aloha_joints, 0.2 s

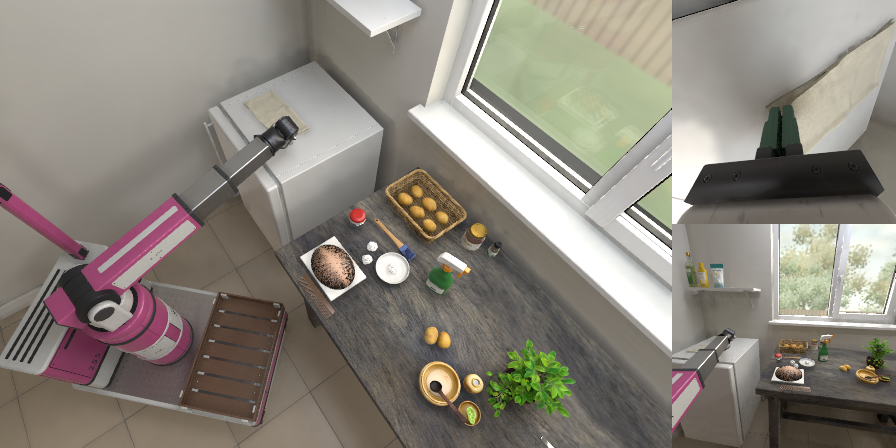R joints -55 98 142 158 34 -88 -162, 351 764 35, -36 45 -82, -51 64 57, 2. Camera 771 -252 1200, -9 49 -87, 98 18 0
[-0.959, 1.710, 0.142, 0.158, 0.586, -1.528, -2.829, 0.03]

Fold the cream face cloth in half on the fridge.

[-0.956, 1.704, 0.141, 0.157, 0.590, -1.537, -2.853, 0.04]
